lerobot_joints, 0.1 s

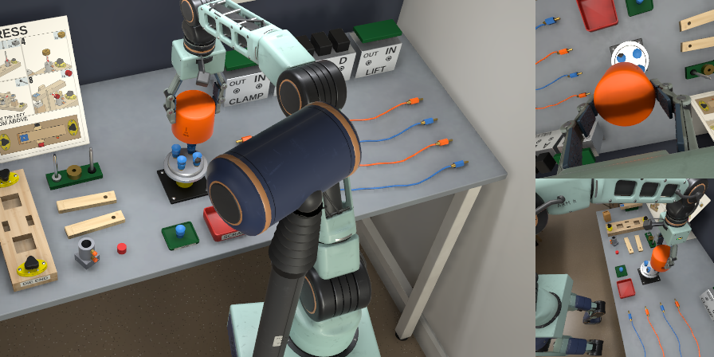R joints -13 28 11 81 -5 72 10, 533 189 1052, 0 0 -100, -25 97 0, 89. Torso joints 329. Base. Camera -798 423 2427, 62 -20 -76, -17 -98 12
{"j1.pos": -13.1, "j2.pos": 27.5, "j3.pos": 10.7, "j4.pos": 80.9, "j5.pos": -4.9, "j6.pos": 72.2, "j7.pos": 9.7, "grip.pos": 64, "t1.pos": 329.4, "forward.pos": 0.0, "left.pos": 0.0, "turn_left.pos": 0.0}

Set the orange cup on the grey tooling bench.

{"j1.pos": -11.1, "j2.pos": 33.8, "j3.pos": 9.8, "j4.pos": 71.1, "j5.pos": -5.5, "j6.pos": 75.6, "j7.pos": 6.3, "grip.pos": 57, "t1.pos": 329.4, "forward.pos": 0.0, "left.pos": -0.1, "turn_left.pos": 0.0}
